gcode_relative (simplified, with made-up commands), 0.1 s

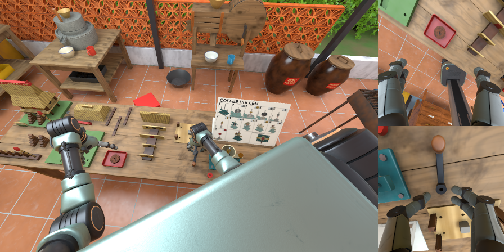R 433 -238 813, 0 0 -100, 61 79 0, 40, tips 0 -29 145, 12 28 146, -12 28 147. L 545 237 1011, 0 0 -100, 0 -100 0, 126, tips 0 75 145, 12 -74 147, -12 -74 147. Base. Head -26 57. Camera 116 -30 1680, 48 -24 -84, -44 -90 0

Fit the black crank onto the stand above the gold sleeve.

T1 G91 G1 X-0.2 Y0.0 Z-6.8 A0.0 B0.0 C0.0 S39.5
